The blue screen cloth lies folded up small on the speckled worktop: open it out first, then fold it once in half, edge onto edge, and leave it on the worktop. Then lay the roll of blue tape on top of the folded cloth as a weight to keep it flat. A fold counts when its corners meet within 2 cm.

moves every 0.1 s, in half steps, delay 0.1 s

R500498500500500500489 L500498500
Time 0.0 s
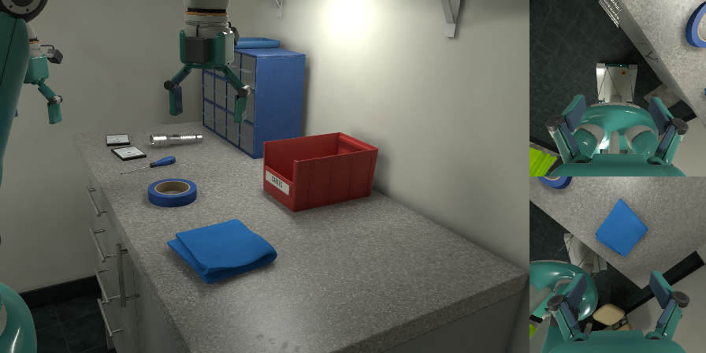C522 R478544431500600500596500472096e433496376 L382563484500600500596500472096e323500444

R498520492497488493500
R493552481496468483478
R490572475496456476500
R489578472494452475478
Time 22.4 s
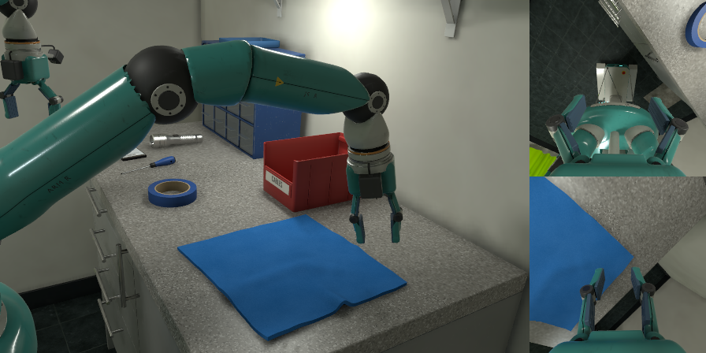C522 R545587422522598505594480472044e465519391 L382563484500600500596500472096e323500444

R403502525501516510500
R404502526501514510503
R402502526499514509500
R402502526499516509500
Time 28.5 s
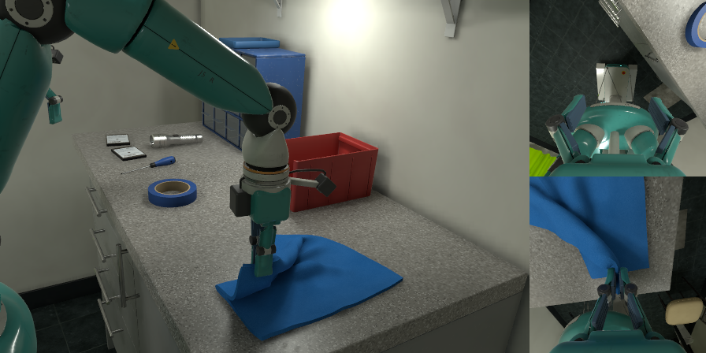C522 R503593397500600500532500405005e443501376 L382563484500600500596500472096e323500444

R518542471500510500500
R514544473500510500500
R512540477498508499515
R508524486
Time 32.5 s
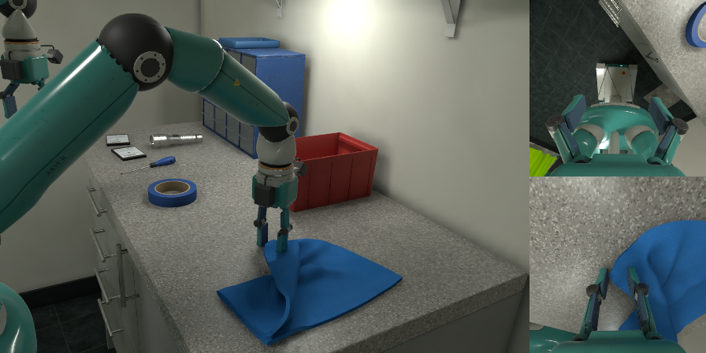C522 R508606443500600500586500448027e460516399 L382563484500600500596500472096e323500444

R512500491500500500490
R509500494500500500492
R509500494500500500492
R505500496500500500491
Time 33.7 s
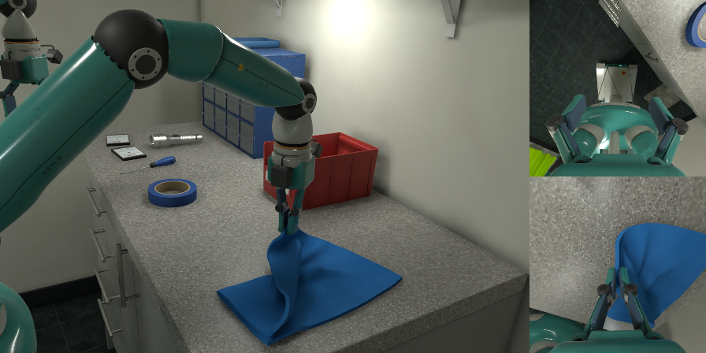C522 R517592439503600501588498452005e460515397 L382563484500600500596500472096e323500444

R563452473501486491500
R567456471501486491500
R562460472501488491500
R538474484
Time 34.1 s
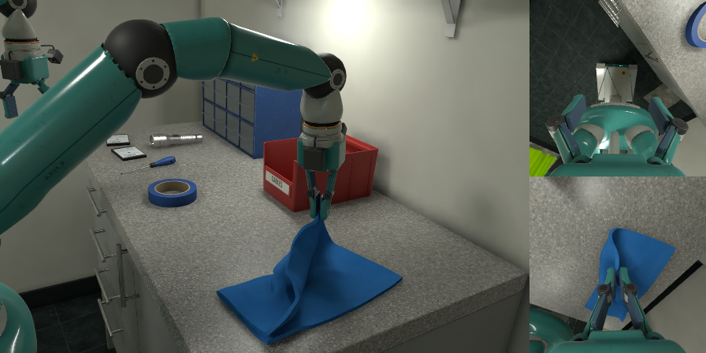C522 R531583433508600502592493460005e464518396 L382563484500600500596500472096e323500444

R512490496499498497500
hold
hold
hold
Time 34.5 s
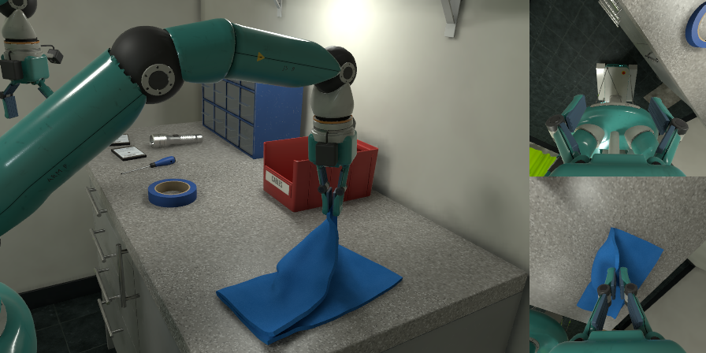C522 R532582433510600502592492461005e464519397 L382563484500600500596500472096e323500444

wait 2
R528510485500490496500
R560522471501480491500
R571532464499476490500
R568534467499476490500
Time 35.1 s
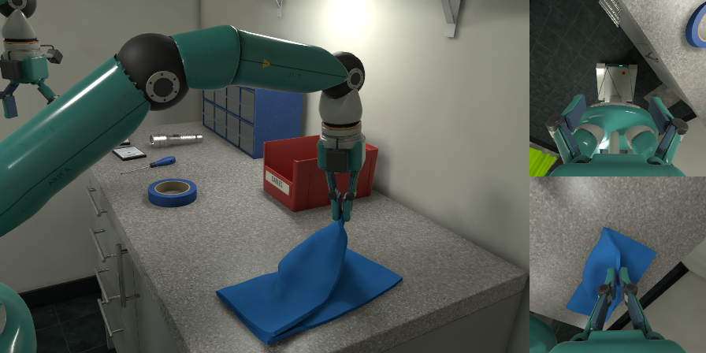C522 R541585429513599503595489470005e469525396 L382563484500600500596500472096e323500444

R556536474499482490500
R543538480500488493500
R533540485500492496500
R526540488500494496500
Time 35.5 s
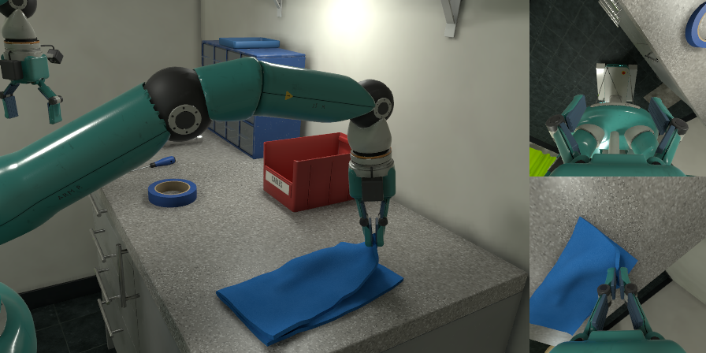C522 R552594423518598504597483482005e475534396 L382563484500600500596500472096e323500444

R523542489500494496500
R519542488500496496515
R511524493
R503506499500498500500
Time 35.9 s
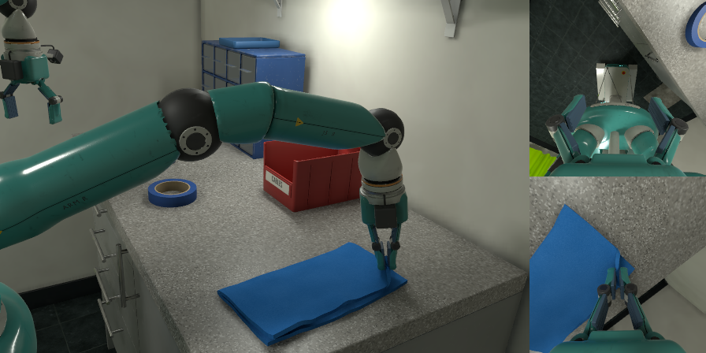C522 R557603421520598505597481485010e477538395 L383563484500600500596500472096e323500444

R500496500
R501492498501500498512
R505464496500500496500
R507434497501500494517
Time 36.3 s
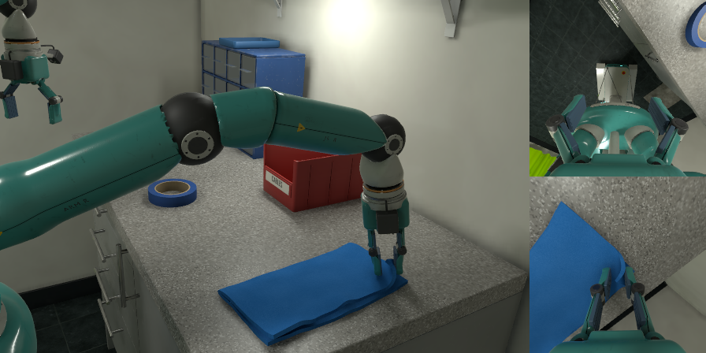C522 R557602421521598506597480486030e477537395 L383563484500600500596500472096e323500444

R497422505501502494500
R481430516502506497500
R453456539502512501500
R426484555500516504500
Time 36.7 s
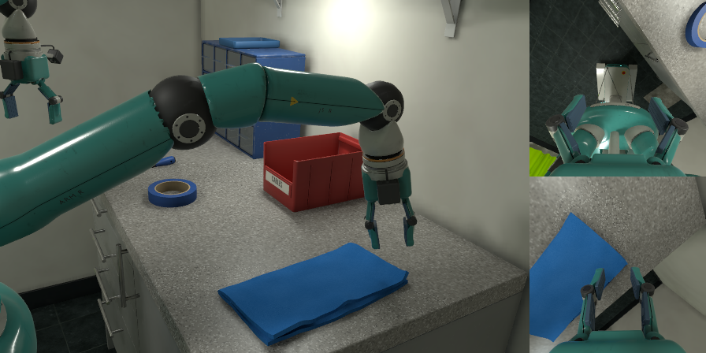C522 R555588423524597506596477482042e472529396 L383563484500600500596500472096e323500444

R413498564501516506500
R413500564501516506500
R413500564500516507500
R413500564500516507503
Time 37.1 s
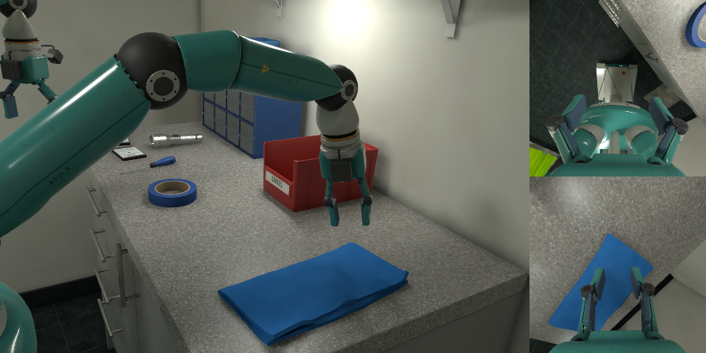C522 R536587438521598504594481471042e463518398 L382563484500600500596500472096e323500444

R413500564501516506500
R416500563503516507500
R416500563502518508500
R413502564500518507500
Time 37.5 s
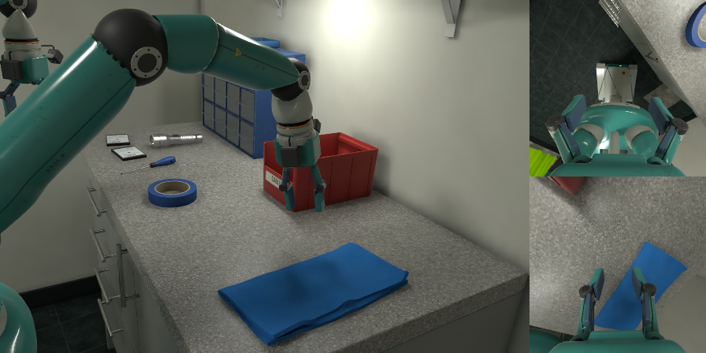C522 R518588452518598502590485459045e457514402 L382563484500600500596500472096e323500444

R413502564500516507500
R415500565501516506500
R415500565503516507500
R413500564502516508500
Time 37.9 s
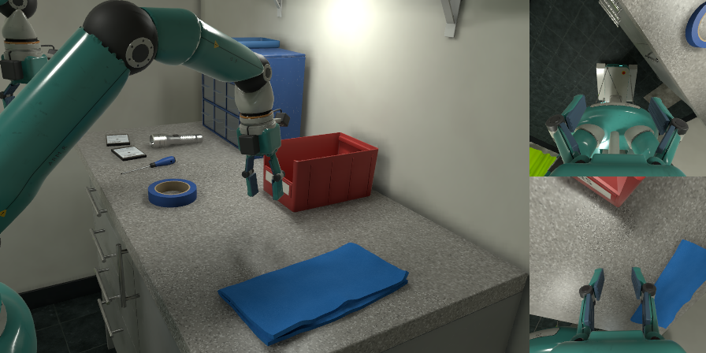C522 R499589466514599501584489448045e452512409 L382563484500600500596500472096e323500444

R415500562500516507500
R415500565501516506500
R415500565503516507500
R413500564502516508503
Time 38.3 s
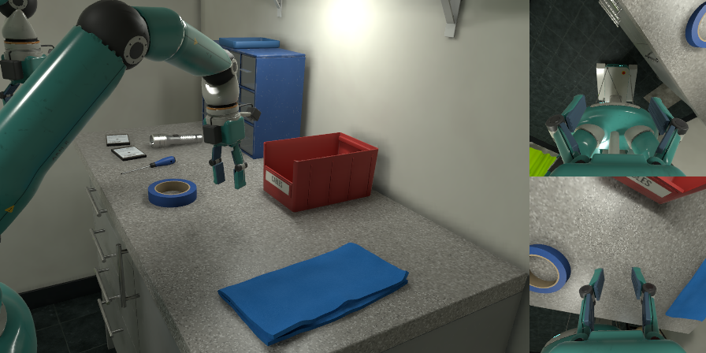C522 R480589480509600500578493438045e447513417 L382563484500600500596500472096e323500444

R415500562500516507503
R415500565501516506500
R415500565501516506500
R415500562503516507500
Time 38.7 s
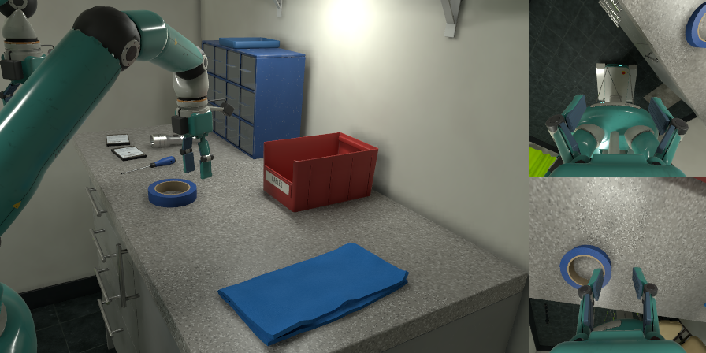C522 R461590495505600499570496428048e440517428 L382563484500600500596500472096e323500444

R415500562503516507500
R421500559501516506500
R451500538
R483498513
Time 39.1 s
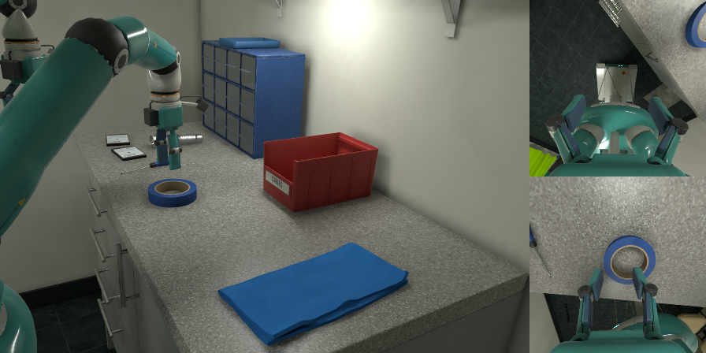C522 R444590508501600499561499421048e433522438 L382563484500600500596500472096e323500444

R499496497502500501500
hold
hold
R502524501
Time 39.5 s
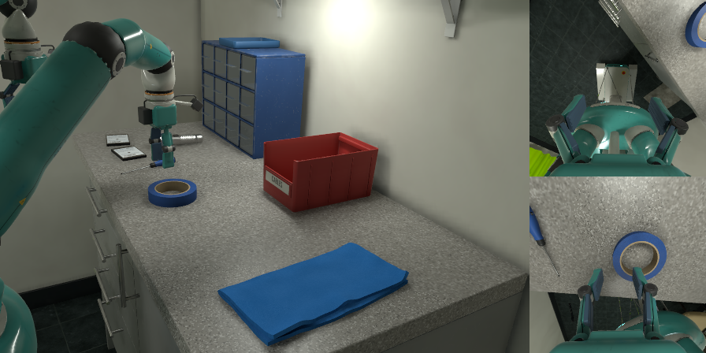C522 R443590508500600500561500420048e433521438 L382563484500600500596500472096e323500444

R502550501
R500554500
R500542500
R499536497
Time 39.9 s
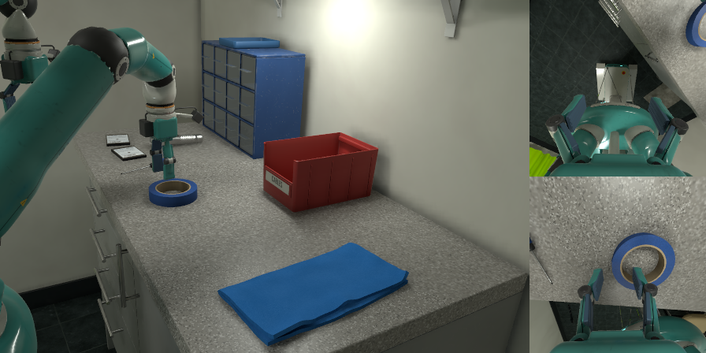C522 R443600509500600500561500420048e435524439 L383563485500600500596500472096e323500444

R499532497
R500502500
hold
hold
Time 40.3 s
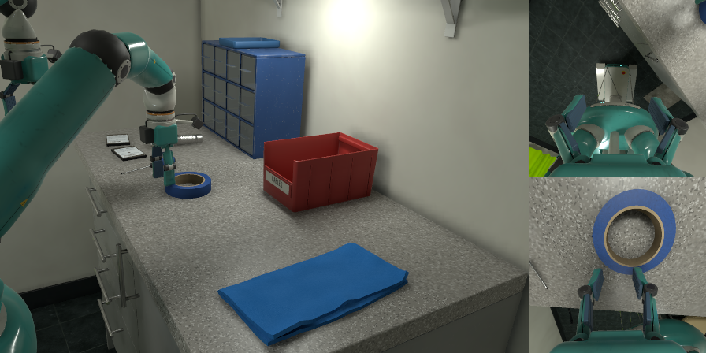C522 R443602509500600500561500420048e435524440 L382563484500600500596500472096e323500444

hold
hold
R502476501
R505458508
R517464529500502500500
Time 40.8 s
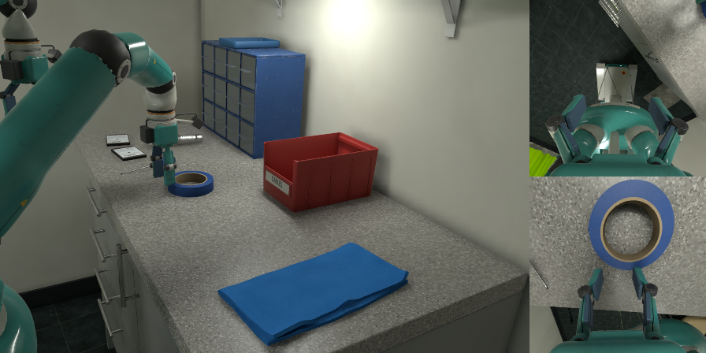C522 R444599509500600500561500420048e434524439 L382563484500600500596500472096e323500444

R529484548
R529496548
R524498538
R521496531
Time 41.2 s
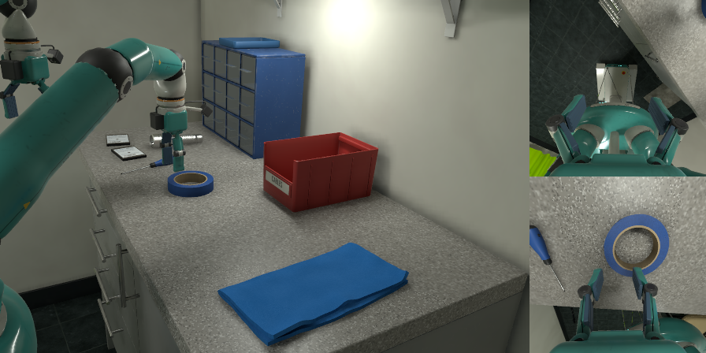C522 R449595518500600499560500420048e433537449 L383563485500600500596500472096e323500444

R516498527
R509500515
hold
hold
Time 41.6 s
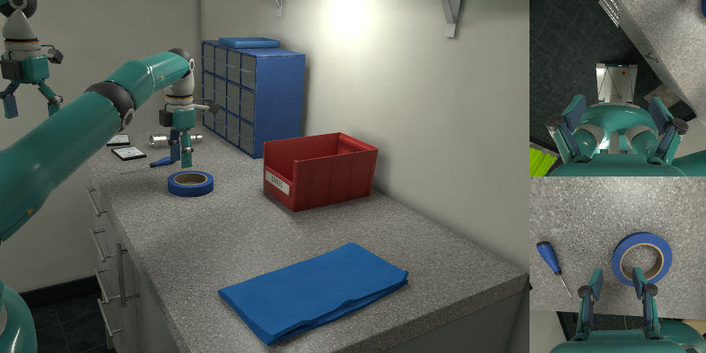C522 R452595523500600500560500420048e431549455 L383563485500600500596500472096e323500444

R499498497
hold
hold
R500520500
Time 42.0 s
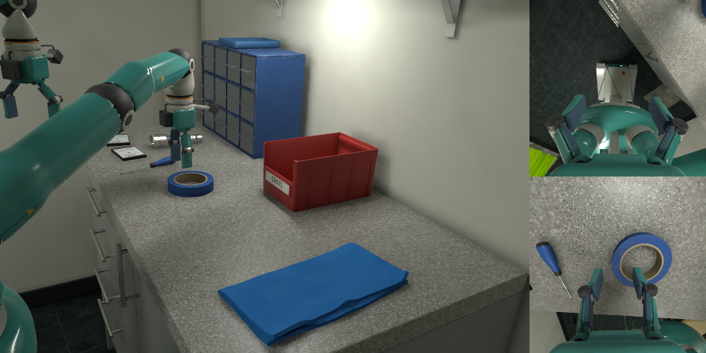C522 R452596523500600500560500420048e431548455 L382563485500600500596500472096e323500444

R500540500
R501546498
R501538498
R498520499
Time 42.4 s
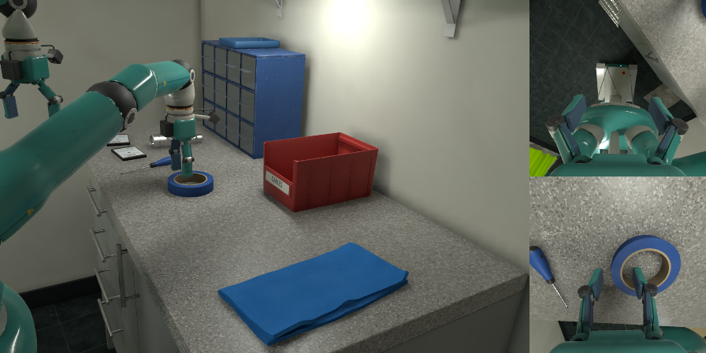C522 R452604523500600499560499420048e433547453 L383563485500600500596500472096e323500444

R498504499
hold
R501498498500500500460
R501496498500500500460
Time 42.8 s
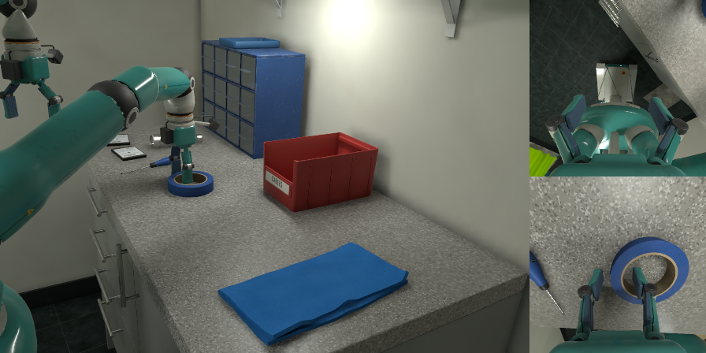C522 R452606523500600500560500420048e433547453 L382563484500600500596500472096e323500444

R498496499500500500460
R498496499500500500460
R498498499500500500466
hold
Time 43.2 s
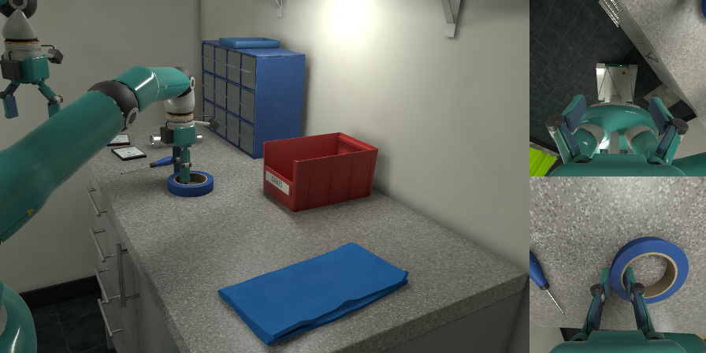C522 R452606523500600500560500420019e433547453 L382563484500600500596500472096e323500444

R501494498
R501476498
R500456500
R498444499
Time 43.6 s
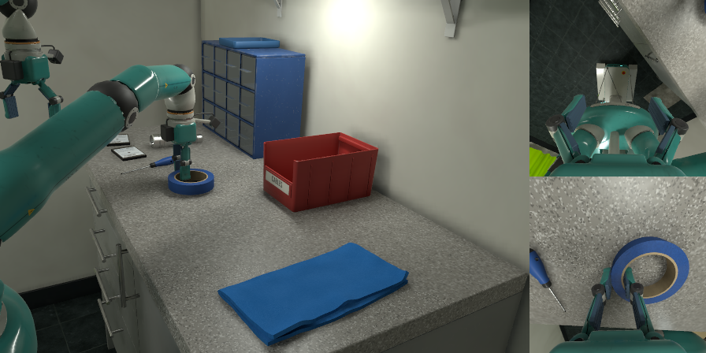C522 R452601523500600500560500420018e432547454 L383563484500600500596500472096e323500444

R497448498
R499466497
hold
hold
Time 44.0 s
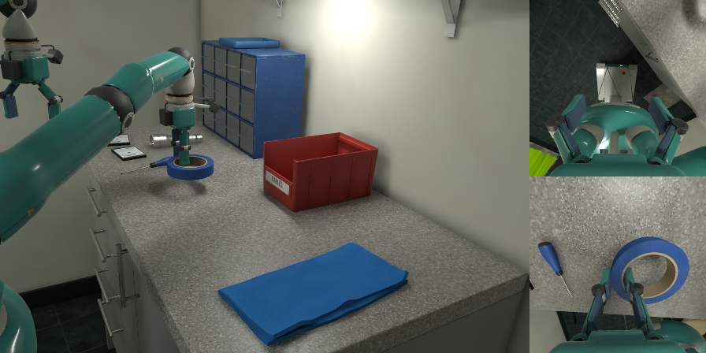C522 R452595523500600500560500420018e430550455 L382563484500600500596500472096e323500444

hold
R509496485
R520494468
R526492457
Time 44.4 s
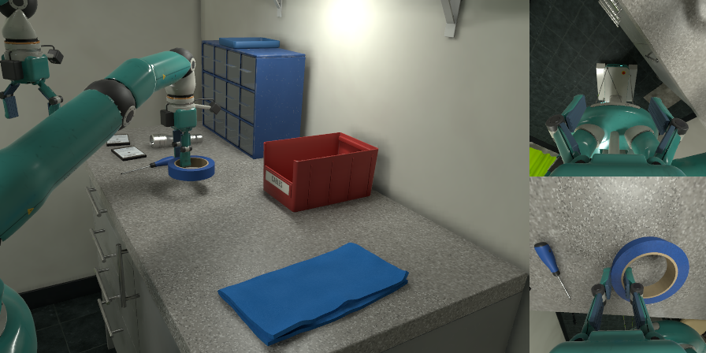C522 R454595520500600499560499420018e434541451 L382563485500600500596500472096e323500444

R525494459
R529494452
R542494432
R554492416
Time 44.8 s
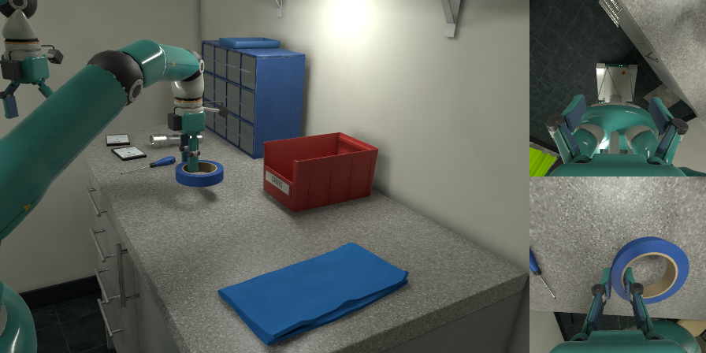C522 R461595509500600500560500420018e440529440 L382563485500600500596500472096e323500444

R557490411
R555492411
R555492411
R556492413
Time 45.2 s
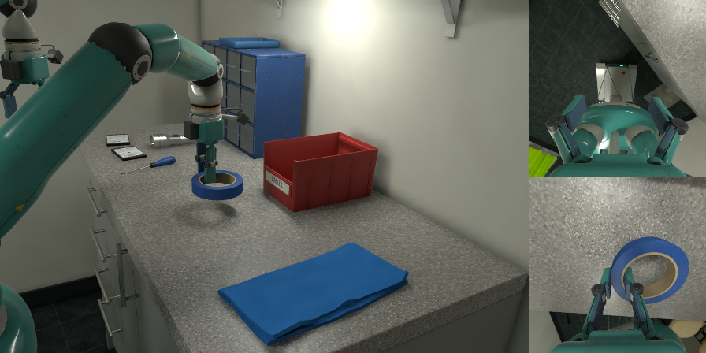C522 R474594490500600500560500420018e447518424 L382563485500600500596500472096e323500444

R556492413
R556494413
R556492413
R556492413
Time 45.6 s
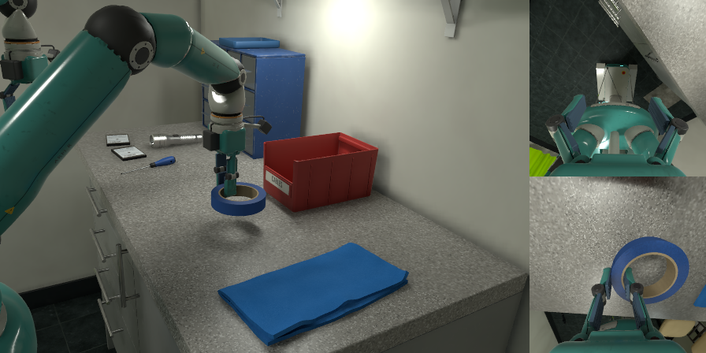C522 R486593471500600500560500420018e452513411 L382563484500600500596500472096e323500444

R556492413
R555494414
R555494414
R556494413
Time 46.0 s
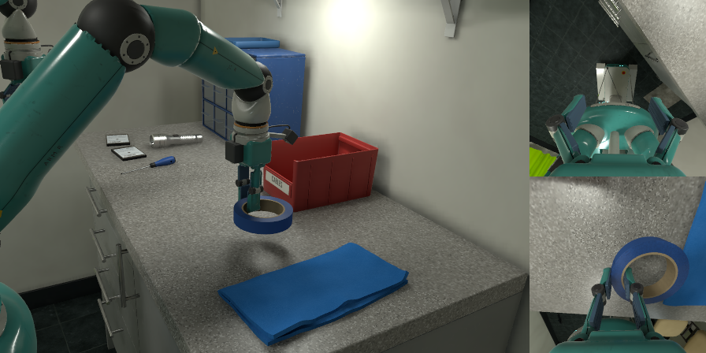C522 R499592452500600500560500420018e454511400 L382563484500600500596500472096e323500444

R556492413
R556492413
R556494413
R552500419
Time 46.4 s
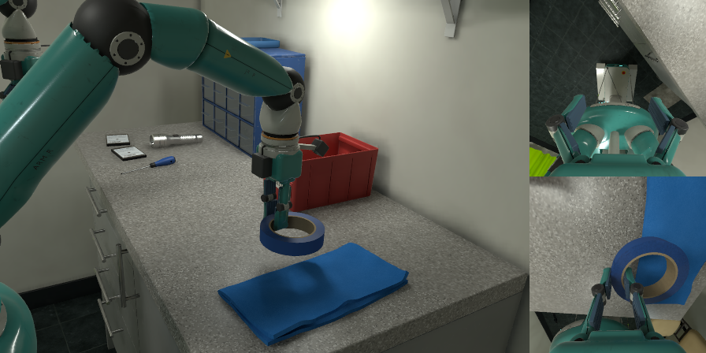C522 R511591433500600500560500420018e456510392 L382563484500600500596500472096e323500444

R545510431
R532524452
R517534476
R505538491
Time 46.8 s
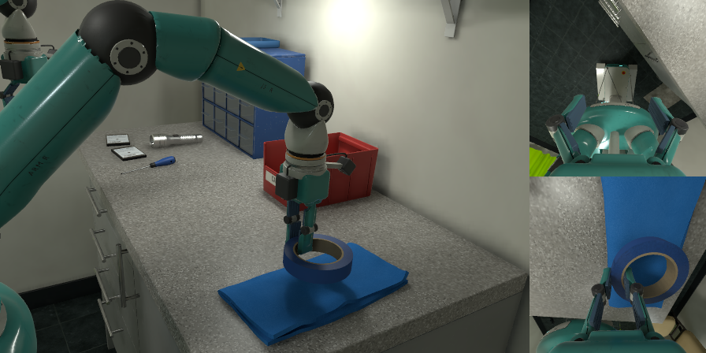C522 R519596422500600500560500420018e460513389 L382563484500600500596500472096e323500444

R500538496
R499532497
R500514500
hold
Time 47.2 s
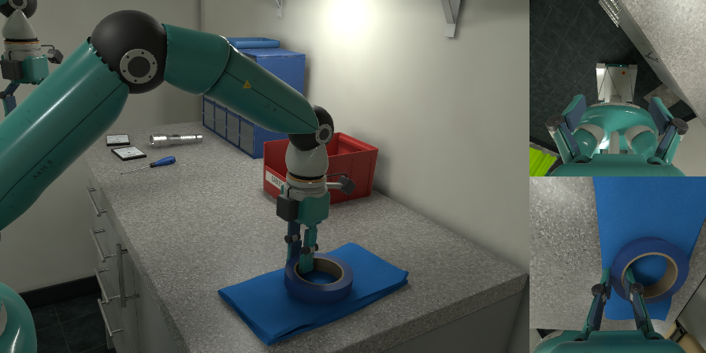C522 R519603421500600500560500420018e461515390 L383563484500600500596500472096e323500444

hold
hold
R498498499500500500526
hold
hold
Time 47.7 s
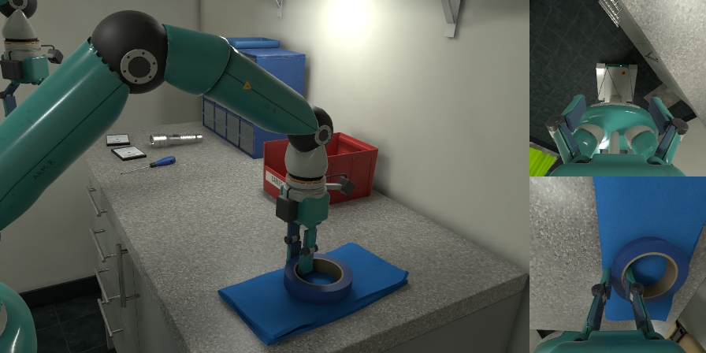C522 R519603422500600500560500420019e461515390 L382563484500600500596500472096e323500444

hold
hold
hold
hold
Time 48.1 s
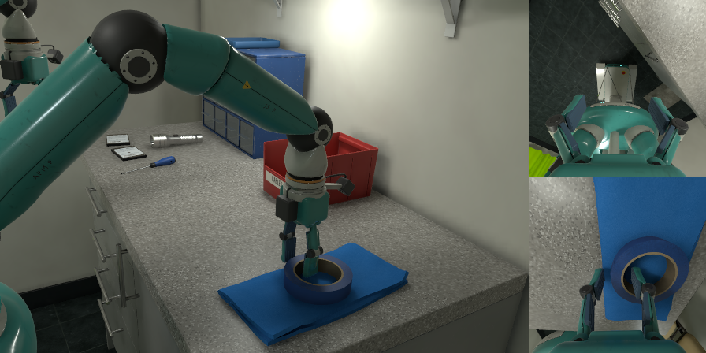C522 R518603422500600500560499420044e461515390 L382563484500600500596500472096e323500444

hold
R501482498
R500450500
R493424500
R478418501
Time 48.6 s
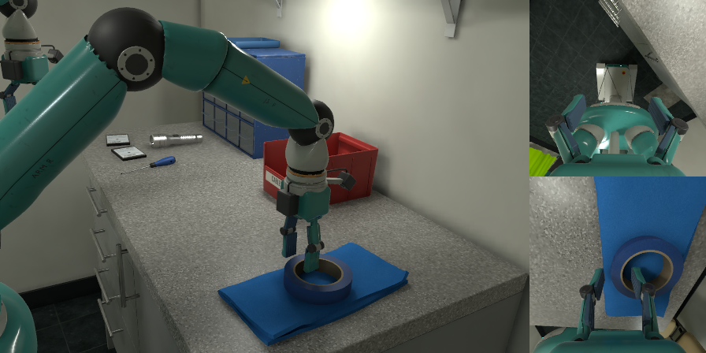C522 R519596422500600500560499420045e458512389 L383563484500600500596500472096e323500444

R455426500
R425442503
R404452504
R398456505
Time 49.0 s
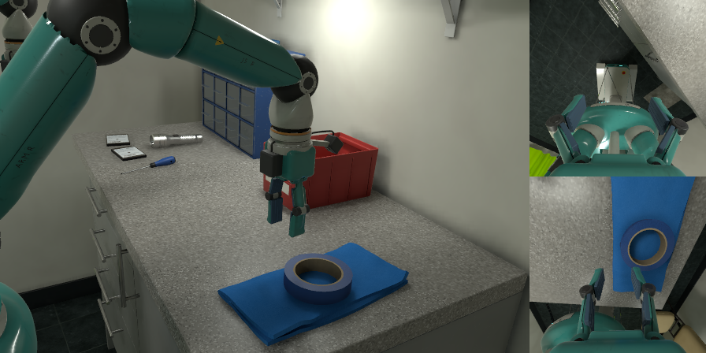C522 R506582422501600500560499420045e446502383 L383563484500600500596500472096e323500444

R398458505
R399460504
R398460505
R398460505
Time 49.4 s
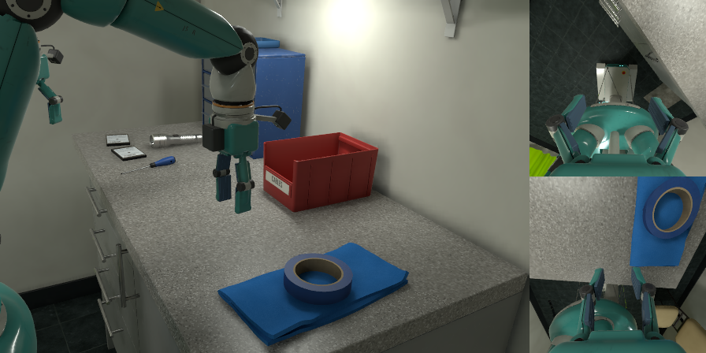C522 R484573423501600500560499420045e432496374 L382563484500600500596500472096e323500444

R416466502
R457482502
hold
R502500501
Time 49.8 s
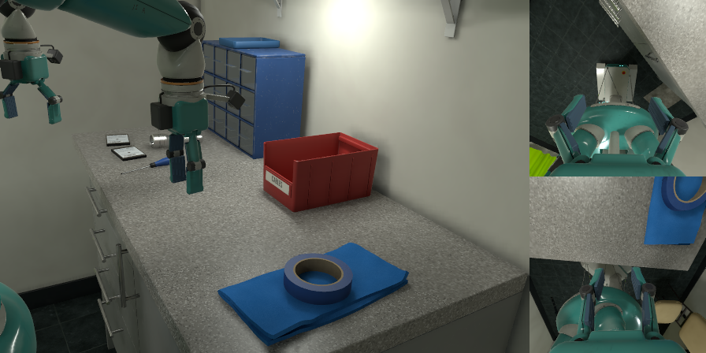C522 R470568424501600500560499420045e427495368 L382563484500600500596500472096e323500444

hold
hold
hold
hold
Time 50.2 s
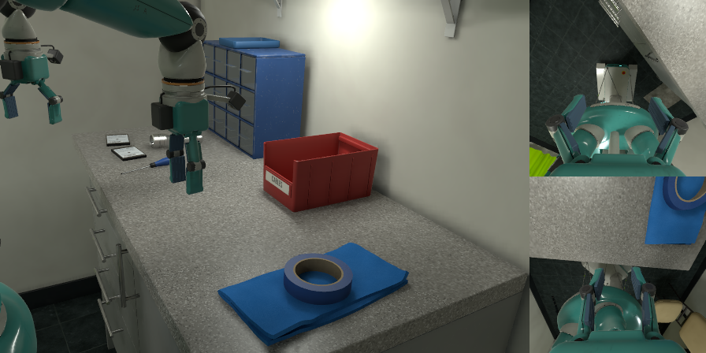C522 R470568424500600500560499420045e428495368 L382563484500600500596500472096e323500444

hold
hold
hold
hold
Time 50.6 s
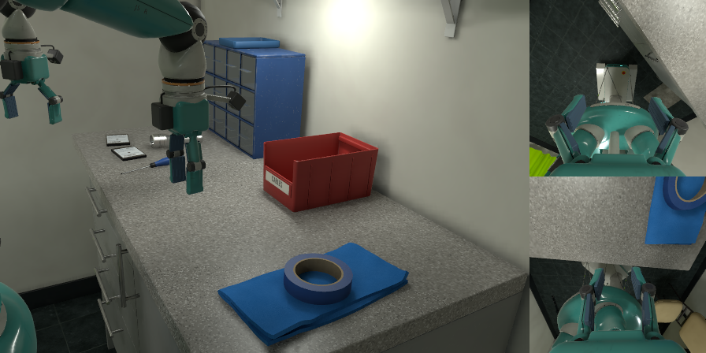C522 R470568424500600500560499420045e428495368 L382563484500600500596500472096e323500444

hold
hold
hold
hold
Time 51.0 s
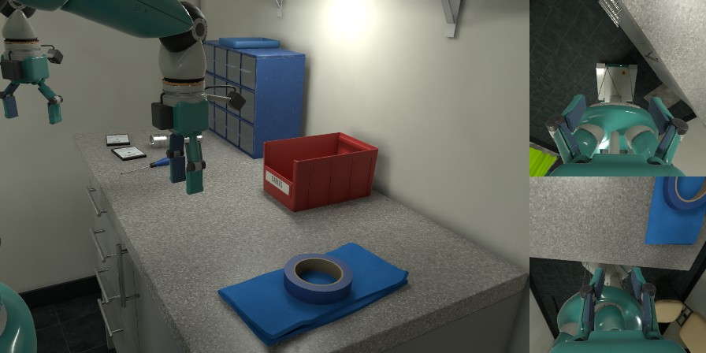C522 R470568424500600500560499420045e428495368 L382563484500600500596500472096e323500444

done
